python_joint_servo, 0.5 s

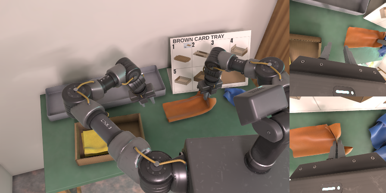R joints 87 -4 -112 50 -71 12 -48, 614 -46 56, 0 1 -100, 27 -96 -2, 3. L joints 88 46 -95 102 -66 1 -28, 549 257 128, 13 -28 -95, 10 -95 29, 39. Torso joints 800. Base. Camera -242 295 1203, 61 -2 -79, -6 -100 -2
right.servo_j([1.526, -0.077, -1.953, 0.881, -1.235, 0.213, -0.843])
right.gripper.move(0.003)
left.servo_j([1.544, 0.800, -1.662, 1.775, -1.156, 0.011, -0.483])
left.gripper.move(0.039)
torso.move(0.800)
base.move(0.000, 0.000, 0.000)

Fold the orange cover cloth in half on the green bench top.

right.servo_j([1.542, -0.061, -1.925, 0.926, -1.239, 0.201, -0.819])
right.gripper.move(0.005)
left.servo_j([1.545, 0.800, -1.661, 1.776, -1.156, 0.010, -0.481])
